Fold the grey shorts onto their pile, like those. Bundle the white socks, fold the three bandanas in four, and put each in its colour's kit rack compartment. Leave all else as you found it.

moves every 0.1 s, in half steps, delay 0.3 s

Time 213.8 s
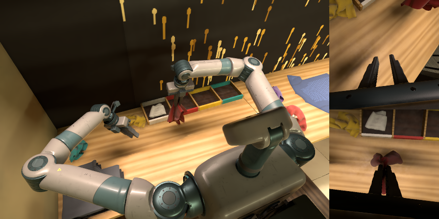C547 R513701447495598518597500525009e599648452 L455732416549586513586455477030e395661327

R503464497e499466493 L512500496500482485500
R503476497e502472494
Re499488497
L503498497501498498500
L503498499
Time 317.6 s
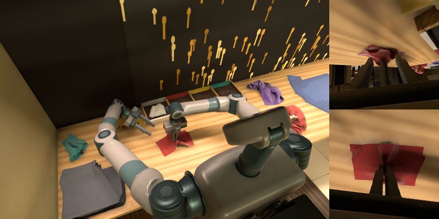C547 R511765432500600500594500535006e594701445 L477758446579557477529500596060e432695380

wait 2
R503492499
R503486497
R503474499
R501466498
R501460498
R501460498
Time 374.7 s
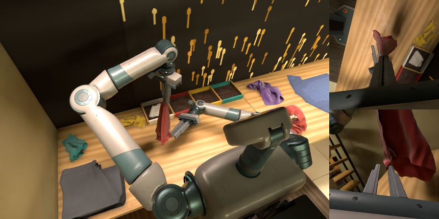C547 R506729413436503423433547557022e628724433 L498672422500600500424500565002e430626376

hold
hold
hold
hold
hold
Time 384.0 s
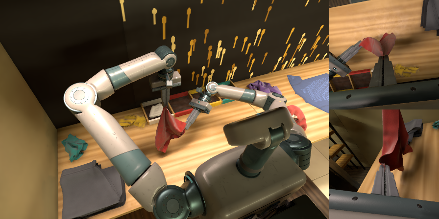C547 R523722421443546432447542574002e643698443 L497678421499600501407500464002e429620371

R519488507516500487500 L495510496501450498500
R519488507517500485500 L496510494501450498500
R519488507517500485500 L496510494500450500500
R518486509517500485500 L496512494500450500500
R518484509517502485500 L496514494500450500500
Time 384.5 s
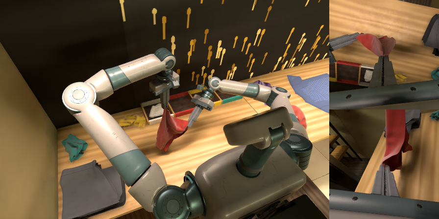C547 R527720423447558438451539578002e645689445 L496680421500600500424500435002e428618370

R520482510517502485500 L496514494500450500500e500494496
R522480511517502483500 L496514494500450500500e500492496
R524480510520500482500 L495514496500450500500e501492496
R524480510523500479500 L497516497500450500500e501496498
R523480512526500478500 L497518497500450500500e501496498
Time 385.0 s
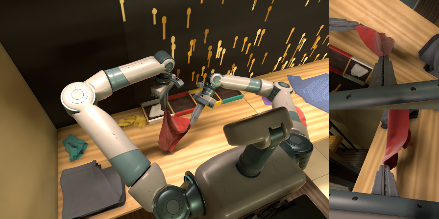C547 R531718426453570446456535583002e645682446 L495683420500600500450500413002e428617369

R521478513526500478500 L496520494500450500500
R523476513526500478500 L496522494502450501500
R522474515526502478500 L494524493502450501500
R523472513526502478500 L494524493500452500500
R520470515528502474500 L494526493501454498500
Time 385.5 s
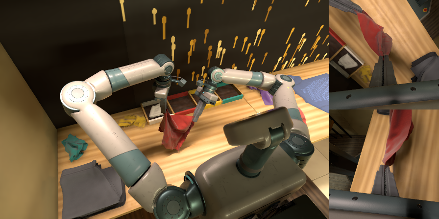C547 R535714428463583458460527588002e644672448 L495687420500600500482500402002e428615367

R518468514530502473500e461430510 L494528493501460498500
R517464516533502470500 L494532493500464500500
R516460515536502469500 L495534491500470500500e499506502
R516458513536500469500 L495534491500472500500
R514460512533500470500 L497532492500476500500
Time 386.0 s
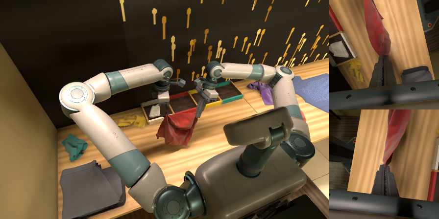C547 R540709432477594475465516592002e639660450 L494692419500600501513501401002e427616367

R513464512527500476500 L496526494500480500500
R509472510521502480500 L498522495500486500500
R506482507513502488500
hold
R503494499
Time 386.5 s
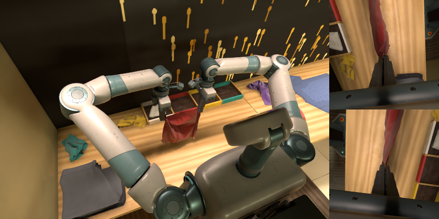C547 R542701434496600496467502594002e629646451 L493698418500600500530500405002e426617367

L501498498500498500500
hold
hold
hold
hold
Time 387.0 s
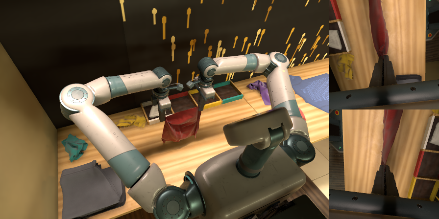C547 R543700435500600500468500595002e625642451 L493700418500600500533500406002e426618367

hold
hold
hold
hold
hold
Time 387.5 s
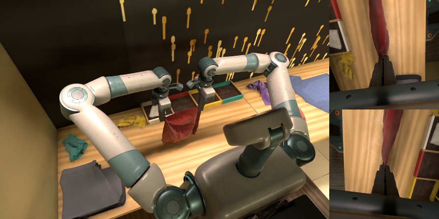C547 R543700435500600500468500595002e626642451 L492700418500600500533500406002e426618367

hold
hold
hold
hold
hold
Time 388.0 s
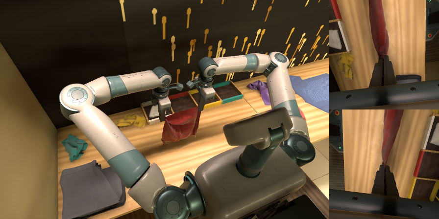C547 R543700435500600500468500595002e626642451 L492700418500600500533500406002e426618367

hold
hold
hold
hold
hold
hold
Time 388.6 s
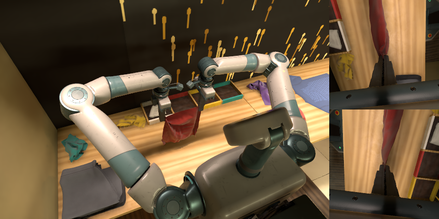C547 R543700435500600500468500595002e626642451 L492700418500600500533500406002e426618367

hold
hold
hold
hold
R499494497 L499504497502500494500
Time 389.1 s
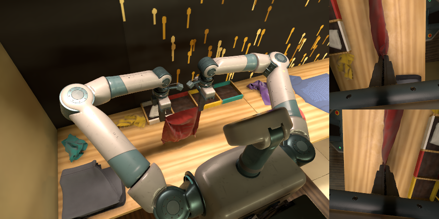C547 R543700435500600500468500595002e626642451 L492700418500600500533500406002e426618367

R497490497 L499510497504500489500
R495482496501498498500 L501520498507500481500
R493476497501498496500 L502526501510500474500
R491470496502498494500 L504532501513500468500
R489468496502500494500 L506534502513500462500
R489466496502500494500 L507534503514500460500e436576451
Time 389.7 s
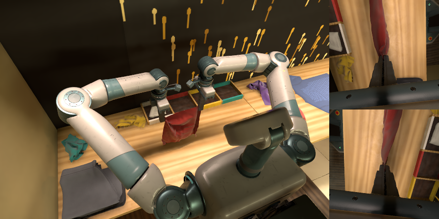C547 R543698435500600500467500595002e625641451 L492702418506600502533500406002e423620365

R490466498502500494500 L509534504515500458500e439578448
R492466499502500494500 L512534507516500459500
R492466499502500494500 L515532506515500458500
R490466498502500494500e473466491 L519532507515500458500
R490464498502500494500e475456488 L522530509515500458500
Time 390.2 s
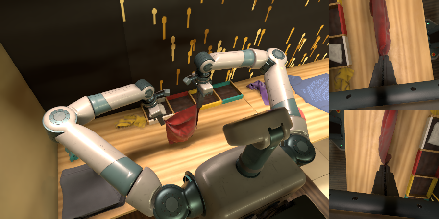C547 R540692435504600501467500594002e620637451 L494709419530595511533500406002e412633357

R488464497502500494500e475450486 L528530511515498458500
R490464498502500494500e475452486 L532526513516498459500
R492464499502500494500e477458487 L535522514515498458500
R494466500504500495500 L537518515515500458500
R492466499504500495500 L539514516515500458500
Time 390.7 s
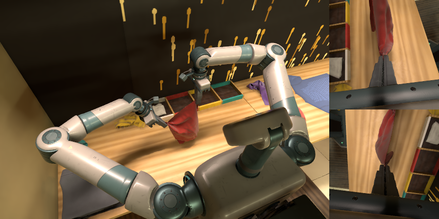C547 R538686435508600502467500594002e616630449 L498715421555581519533500405002e403649347

R492464499504500495500e476464486 L541512516516500459500
R490462498502500494500e475456481 L545510518516498459500
R492462499502500494500e477452478 L548508521516498459500
R493466497502500494500e478456478 L546504520514498460500
R494468500e480460479 L545502518512500464500
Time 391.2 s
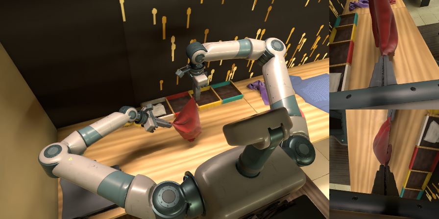C547 R536679435512599505467500594002e612622446 L505719424575561526532500405002e400666342

R494474498501500496500e484462481 L539500516509500471500
R496480499e487468484 L534500512509500478500
R499486497e491480490 L523500507
R501492498e493490495 L512500503503498493500
L506500500
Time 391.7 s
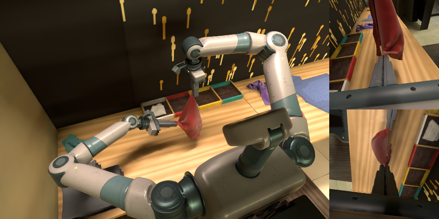C547 R534673435515599506467500594002e608613442 L513720428587539530533500405002e402684341

hold
hold
hold
hold
hold
